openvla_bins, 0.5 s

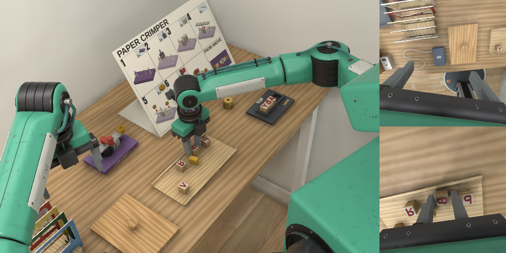R 9 58 1347, 7 72 70, 67 -55 50, 32. L -243 106 944, 7 72 69, 82 -43 37, 110. Camera 1013, -6 -72 -70

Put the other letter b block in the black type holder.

128 128 128 128 129 129 49 128 128 128 128 128 128 255
